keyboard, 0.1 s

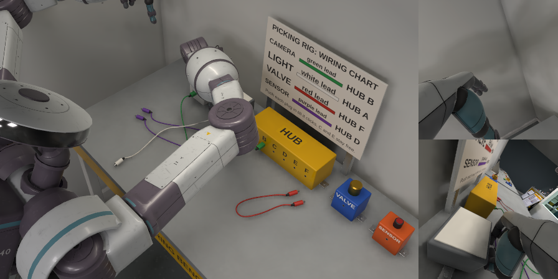R 34 1170 1163, 1 100 1, 54 0 -84, 0, tips 20 45 132, 27 70 136, 9 55 79. L -246 931 1463, 1 100 1, 66 0 -75, 119, tips 22 14 152, 30 -130 154, 6 -130 154. Base. Camera 1209, 0 74 67, 100 0 0

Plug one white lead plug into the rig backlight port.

-
